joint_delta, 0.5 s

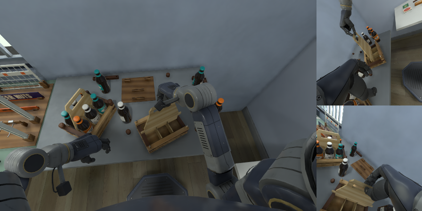R joints -35 3 19 118 8 -80 2, 419 -54 305, 1 18 -98, 95 30 6, 1, tips 14 36 124, 23 51 126, 5 53 124, -10 43 56, -22 42 51. L joints -55 -58 47 128 64 -54 -44, 250 203 250, -1 0 -100, -58 81 0, 41, tips 15 -19 124, 24 -75 125, 6 -74 125, -10 -40 66, -21 -39 59. Torso joints 827. Base. Head -6 60. Camera 98 -5 852, 49 -5 -87, -10 -99 0

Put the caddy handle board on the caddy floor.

R500494500493502513499499t502512496i498492497m500495498r500500500l500500500 L500500500500500500500501t500500500i500499500m500500500r500500500l500500500 B500500500 E500500
